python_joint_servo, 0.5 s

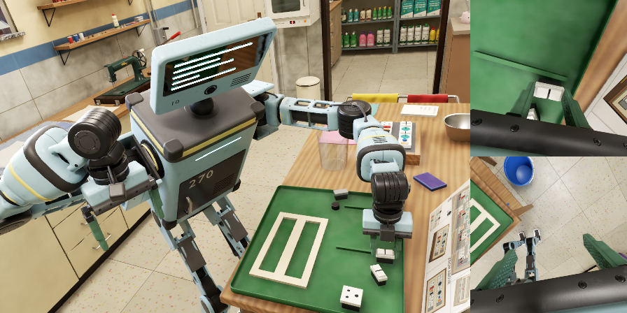R joints 164 68 -96 111 -60 115 -130, 380 -359 337, 0 0 -100, 0 -100 0, 110. L joints 119 25 -97 71 91 -83 -11, 618 164 39, 0 0 -100, 84 54 0, 44. Torso joints 366. Base. Camera 972 -484 757, -73 49 -48, 62 77 -16
right.servo_j([2.861, 1.182, -1.679, 1.945, -1.051, 2.013, -2.276])
right.gripper.move(0.110)
left.servo_j([2.073, 0.429, -1.693, 1.240, 1.592, -1.443, -0.192])
left.gripper.move(0.044)
torso.move(0.366)
base.move(0.000, 0.000, 0.000)

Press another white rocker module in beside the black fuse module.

right.servo_j([2.860, 1.181, -1.680, 1.947, -1.051, 2.011, -2.273])
left.servo_j([2.199, 0.567, -1.654, 1.400, 1.659, -1.559, -0.183])
left.gripper.move(0.034)
